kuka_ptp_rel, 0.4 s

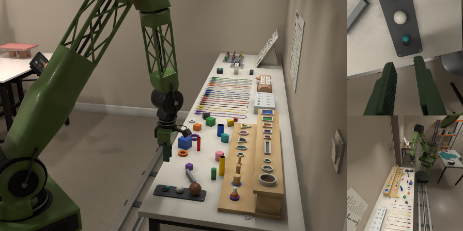R joints 3 33 139 1 8 48, 584 -23 145, 0 0 -100, -79 -62 0, 25. Torso joints 659. Base. Camera -154 -983 826, 58 72 -38, 78 -63 0

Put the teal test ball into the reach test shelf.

PTP_REL {A1 -0.01, A2 -0.19, A3 -0.04, A4 -0.02, A5 0.23, A6 0.03}
SET_torso({t1 -36.5})
